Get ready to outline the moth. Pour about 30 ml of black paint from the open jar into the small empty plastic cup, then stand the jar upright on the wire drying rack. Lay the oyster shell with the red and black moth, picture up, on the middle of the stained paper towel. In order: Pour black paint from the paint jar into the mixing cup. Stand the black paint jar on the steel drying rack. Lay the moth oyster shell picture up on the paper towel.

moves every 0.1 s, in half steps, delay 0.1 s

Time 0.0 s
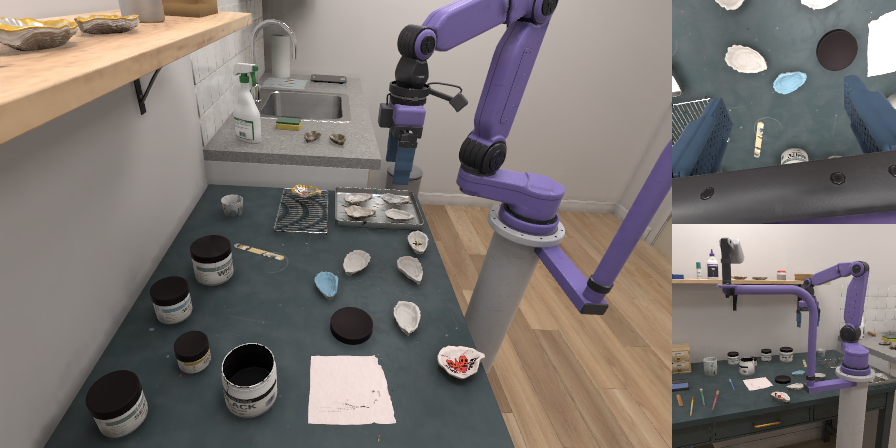C533 R534576417500600500500500400094e591503449

hold
R498502497502498499500
R496506491504494499500
R491512479509486496500
R485518469516478494500
R478524459522468493500
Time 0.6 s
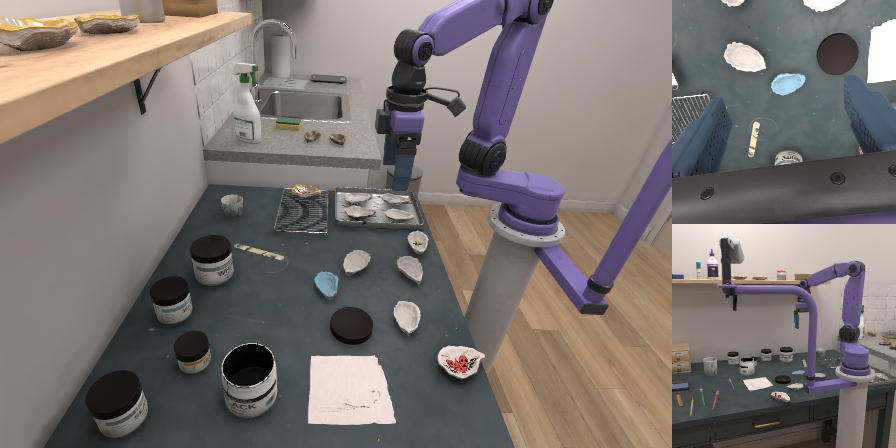C533 R532578414502600505507505400094e588502447

R472530451525462491500
R471534445527458490500
R469534442528456491500
R467534443529456490500
R467534443529458490500
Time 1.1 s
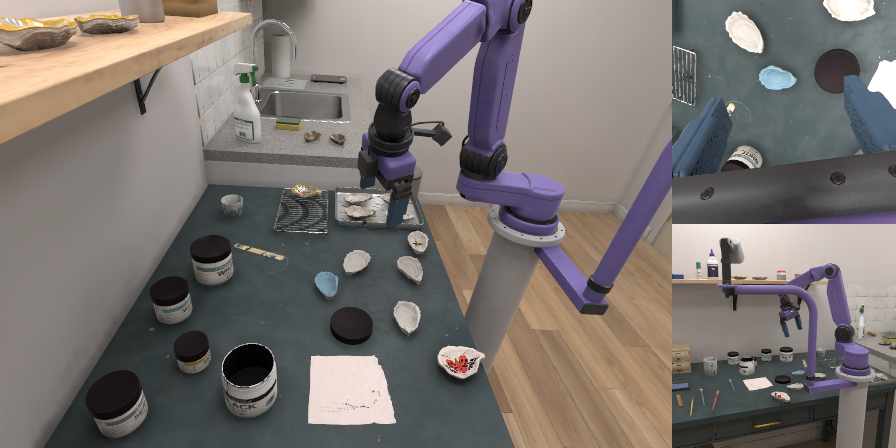C533 R525586399504595532545527415094e570505426

R466532441529458490500
R463532441528456491500
R463532441528456491500
R465532439529456490500
R465532439529456490500
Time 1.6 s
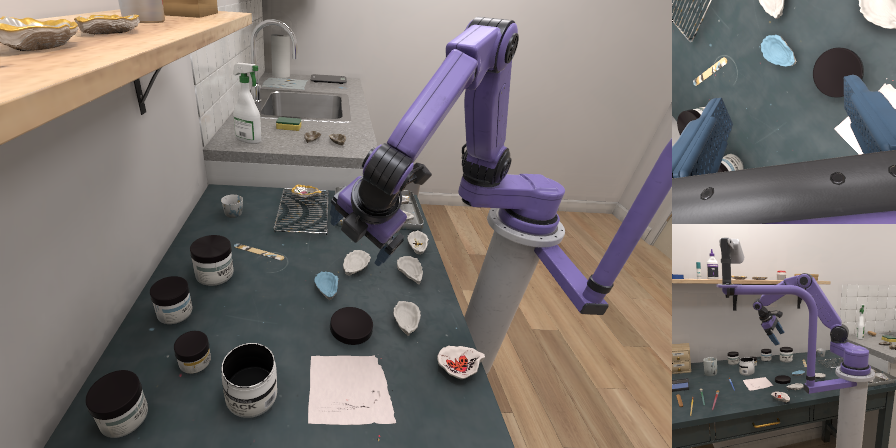C533 R515595383494582557577540450094e557516400

R462534439529456490500
R461534437529456490500
R461532437529456490500
R461530437529456490500
R461530434527456490500
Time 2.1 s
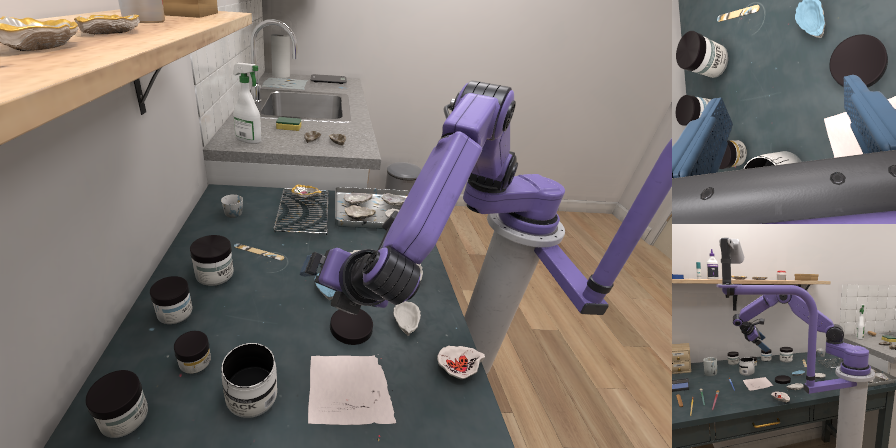C533 R504604366475565572592538498094e552534377

R461532434527456490500
R460532436529456490500
R461532437529456490500
R462534439528456491500
R463538452527456490500
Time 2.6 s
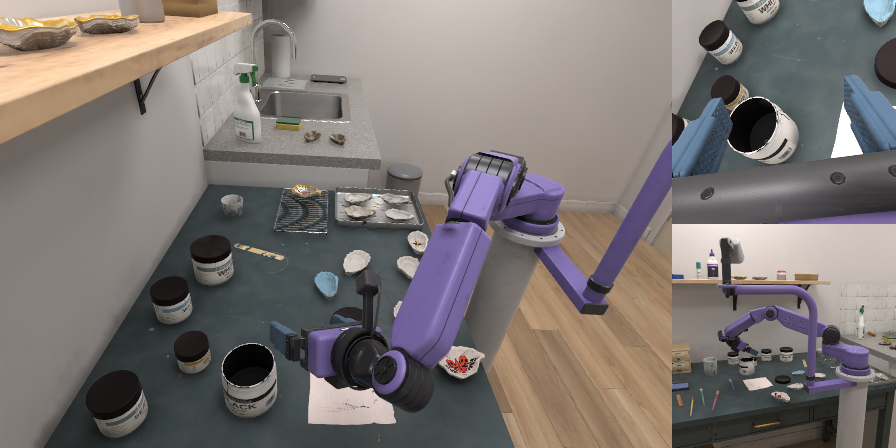C533 R494613348450548572587522545094e552553360

R465544468525458491500
R469544482522462493500
R477542494519470492500
R484532501514478496500
R491522504508486497500
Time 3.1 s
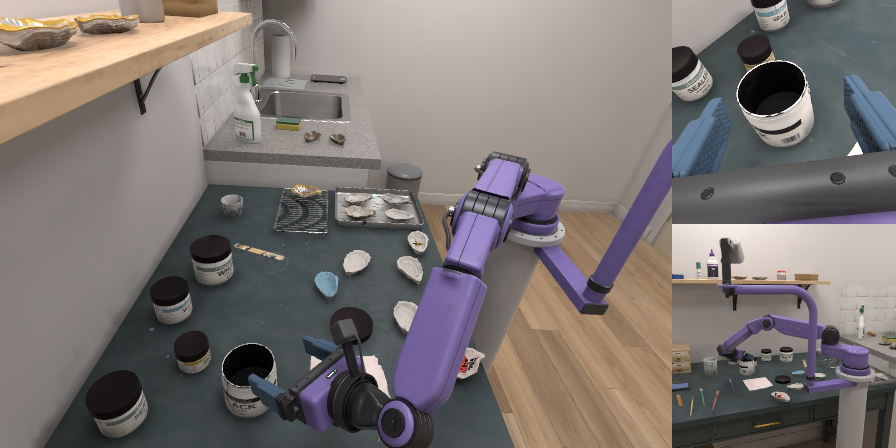C533 R486625342431538562568503574094e552564356

R495512503503492498500
hold
hold
hold
R499500498
R492502498
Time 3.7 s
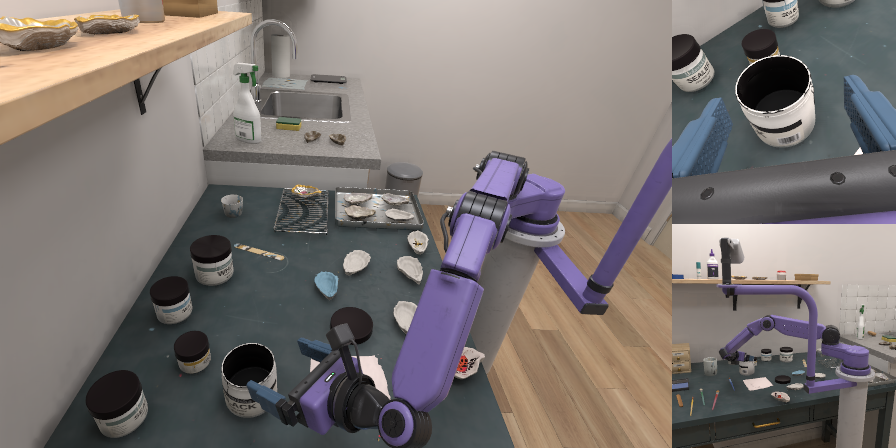C533 R485627343428538559563500577094e552565356

R482508498
R472518502
R467530508
R468540517
R469546523
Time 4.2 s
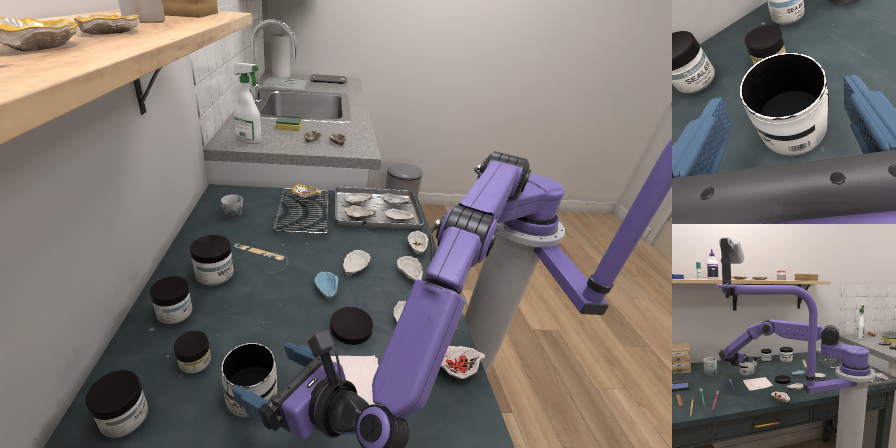C533 R478632344429538559564500577094e549571357

R471546524
R471542524
R474534519
R478524517
R484516513
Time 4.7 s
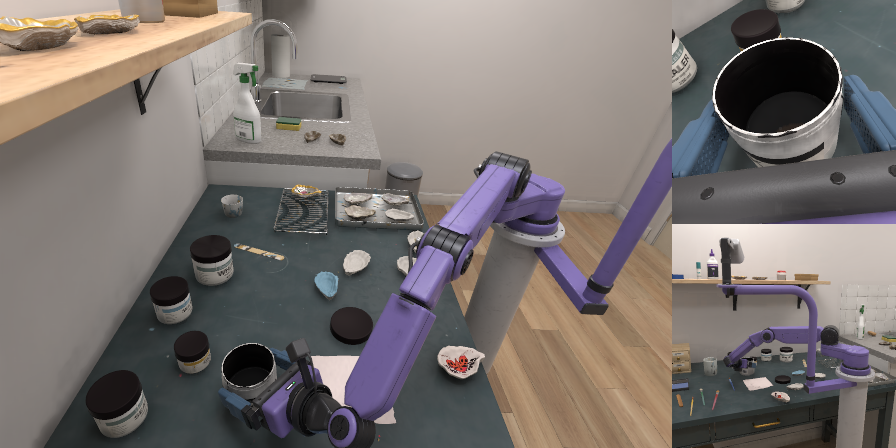C533 R471643350429538559564500577094e545581360

R491510508
R495504503
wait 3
R500500500500500500495
hold
hold
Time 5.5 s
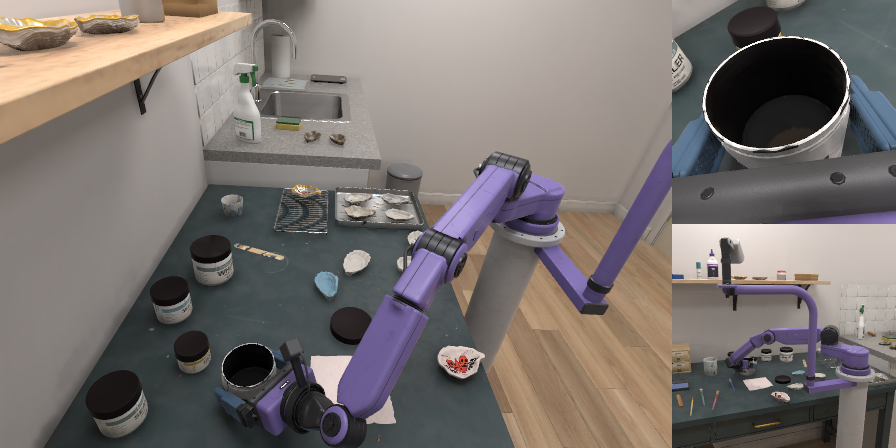C533 R469644351428538559564500577094e543584361

hold
R500500500500500500495
hold
R500500500500500500495
hold
R500496500
R500488500
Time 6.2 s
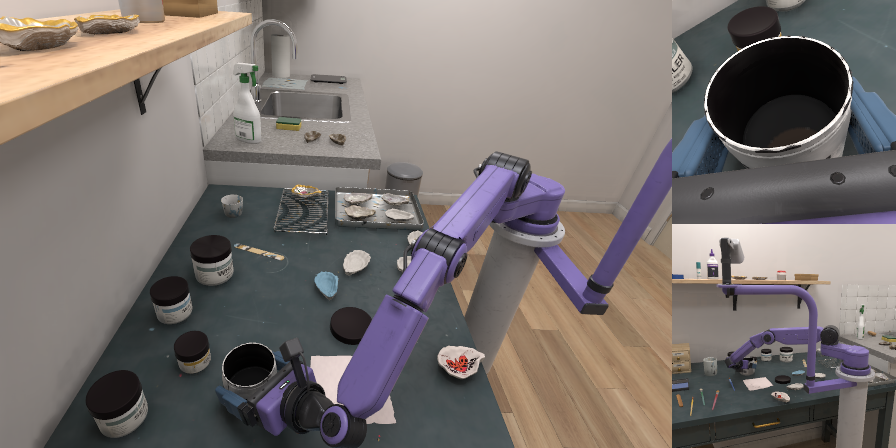C533 R469644351428538559564500577088e543584361

R500474500
R500458500
R502456499e500466507
R502468499
R500482500
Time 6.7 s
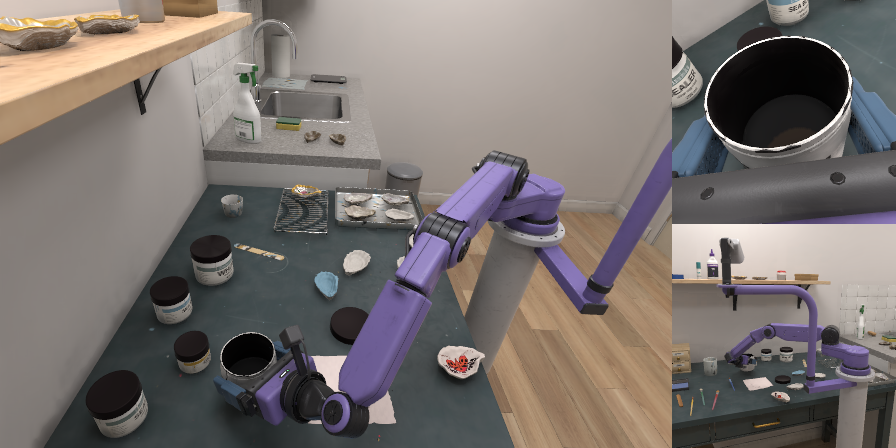C533 R469637351428538559563500577088e543577362

R500492500
hold
hold
hold
R499492503
R497480507
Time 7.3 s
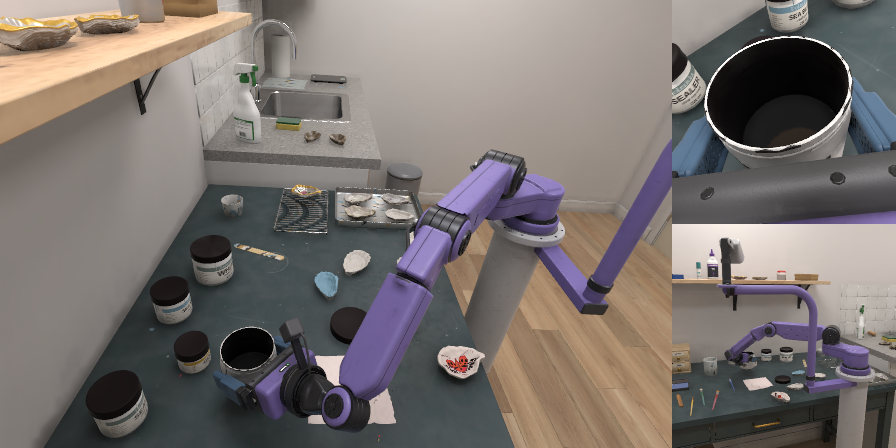C533 R469634351428538559564500577088e543575362

R494464513500502500500
R494452523
R488440537501504502500
R484436549501504502500
R480446564500506500500
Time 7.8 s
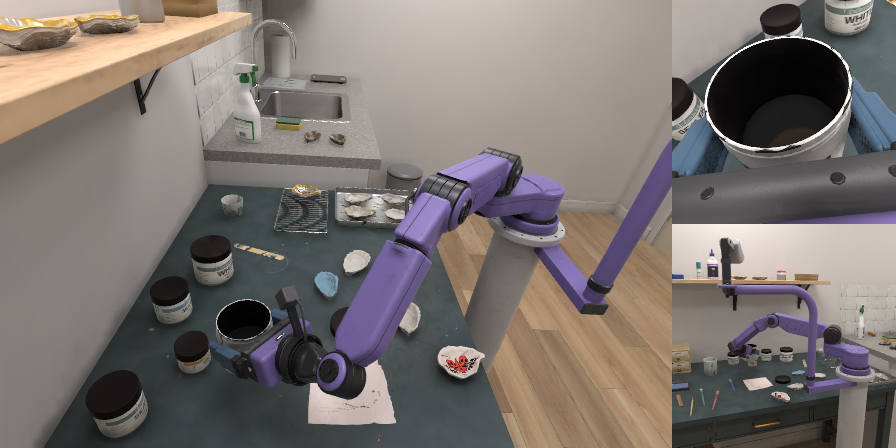C533 R467622358429537560565500576088e542564366

R477460573497506499500
R474478584497508499500
R472490591498508501500
R469496598498508501500
R466500601497508499500
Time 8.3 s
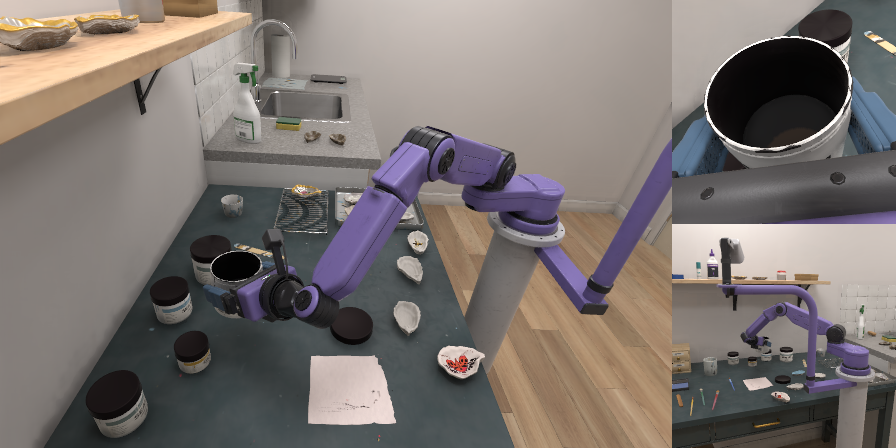C533 R460615380433538564570502572088e536551379

R466500601497508499500
R470500599497506499500
R470500599497506499500
R468500600497508499500
R469500598498508501500
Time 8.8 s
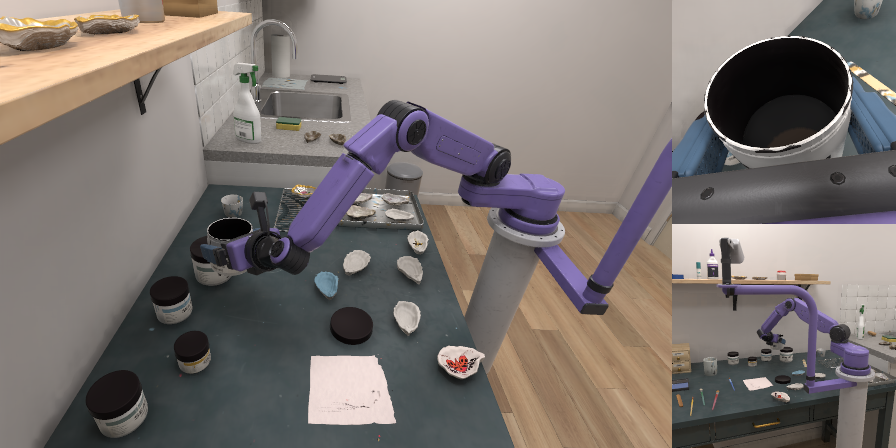C533 R451615408438541567574503567088e529547396

R470498596498506501500
R469500598497508499500
R469500598497508499500
R469500598496508501500
R469500598493506500500
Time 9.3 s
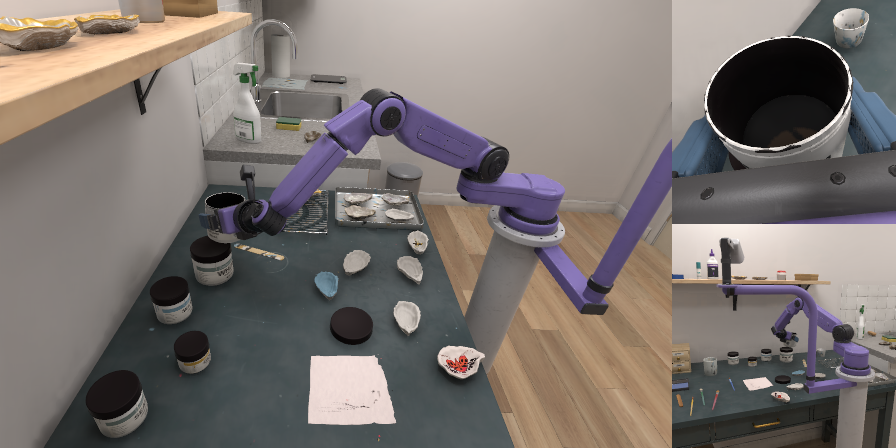C533 R442615435443542570579505561088e522546412

R470500589488506501500
R473502583483508504500
R477502573477508505500
R478504568472506504500
R478504565467506505500
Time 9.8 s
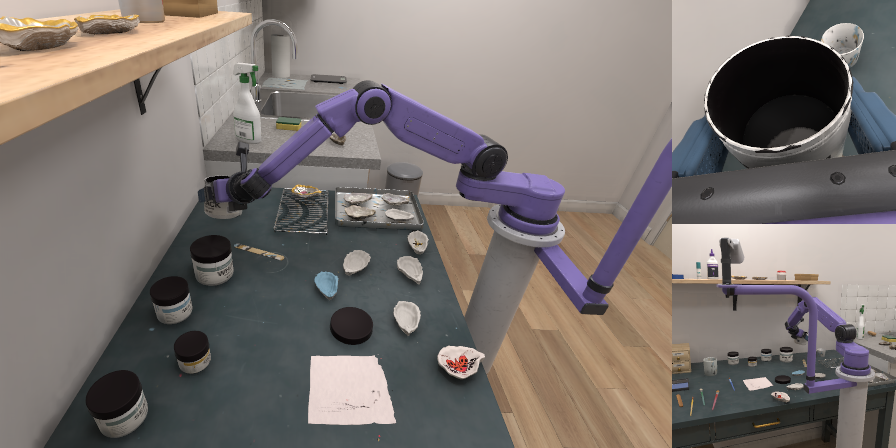C533 R435616459447552567583516554088e519547428

R478502565464508504500
R477502563464508504500
R478504560467508505500
R479508555470508505500
R481512551470506505500
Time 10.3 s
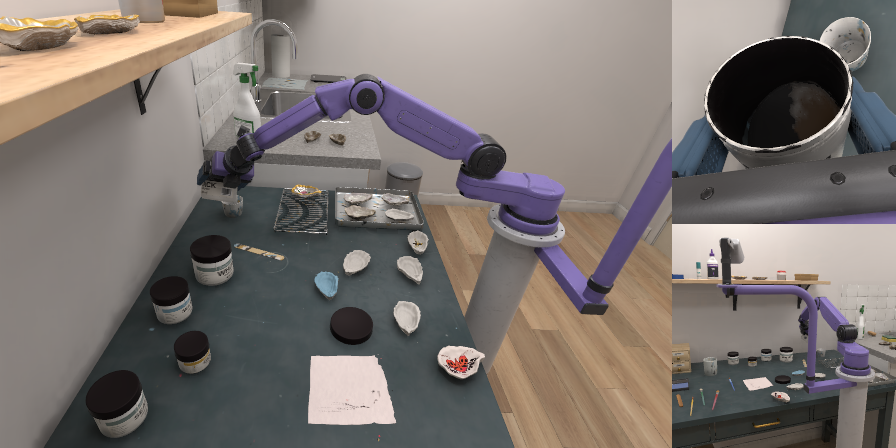C533 R428617476448569551585535539088e518547444

R485518546472504504500
R486524540474504505500
R487530530477504505500
R490536528482504505500
R490532521484504506500
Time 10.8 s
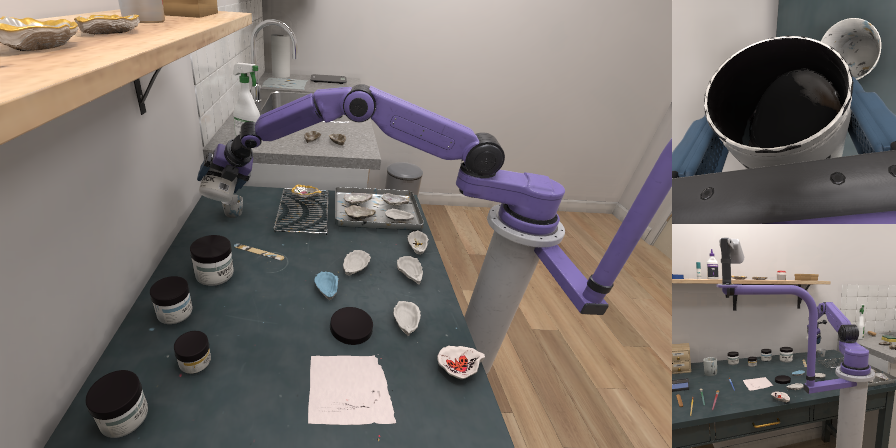C533 R424624487447577535585547525088e517554456

R493526514488502503500
R496518512491502501500
R497510507
R498504501498500501500
hold
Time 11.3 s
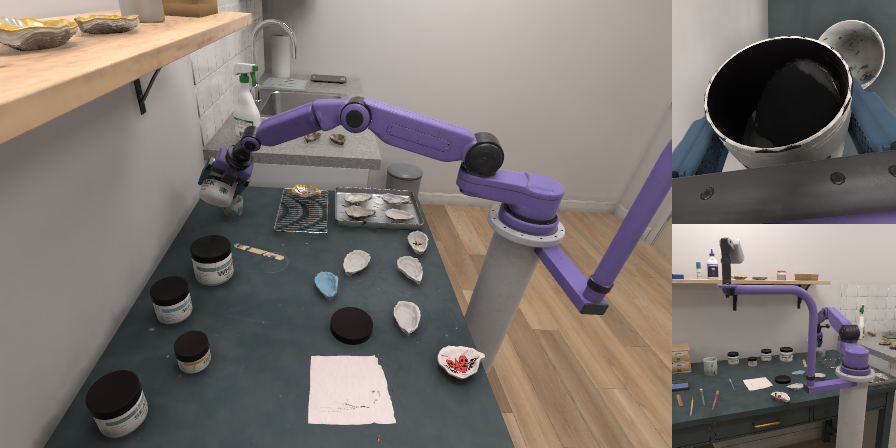C533 R423630490446579529584551519088e516562460

hold
R500498500
hold
hold
hold
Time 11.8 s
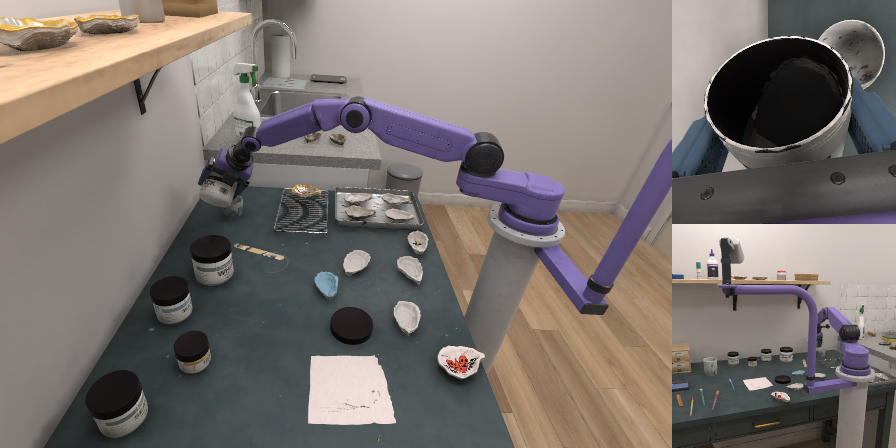C533 R423630490446579529584551519088e516562461

hold
hold
hold
hold
R502500499496500501500
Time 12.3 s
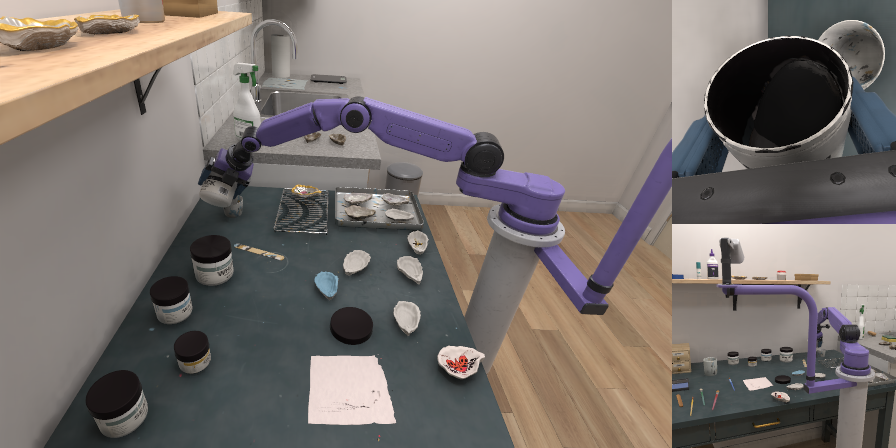C533 R423630490446579529584551519088e516562461

R503502498489500502500
R505504497482500505500
R506504494477500505500
R504502495477500505500
R504502495478500507500
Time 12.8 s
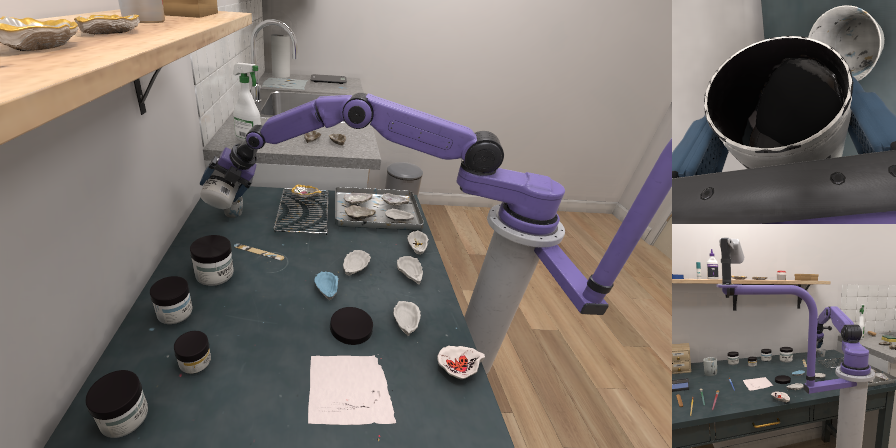C533 R424631489443580518582556511088e517561464

R504502499482500505500
R503500501483500504500
R502500499485500503500
R500498500486500504500
R501498502488500503500
